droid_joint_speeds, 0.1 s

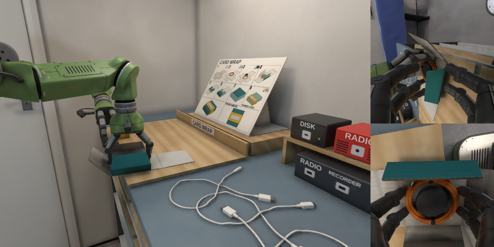R joints -22 -7 42 57 37 -113 -114, 461 -44 29, -1 0 -100, -99 13 1, 78, tips 19 -48 147, 18 47 147, -18 47 147, -18 -48 146. L joints 11 -26 65 36 90 -110 -73, 420 56 76, 0 -83 -56, 0 56 -83, 40, tips 19 28 147, 18 -28 147, -18 -28 147, -18 28 146. Torso joints 845. Base. Camera 365 -675 308, 39 88 -27, 91 -41 -3

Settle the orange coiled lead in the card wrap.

[-0.01, 0.00, 0.01, 0.00, 0.00, -0.01, 0.01, 0.51, 0.000, 0.010, 0.000, 0.000, 0.000, 0.000, 0.000, -0.010, 0.000, 0.000, 0.012, -0.005, 0.00, 0.00, 0.00, 0.00, 0.00, 0.00, 0.00, 0.68, 0.000, 0.000, 0.000, 0.000, 0.000, 0.000, 0.000, 0.000, 0.000, 0.000, 0.000, 0.000, 0.000, 0.000, 0.000, 0.00]
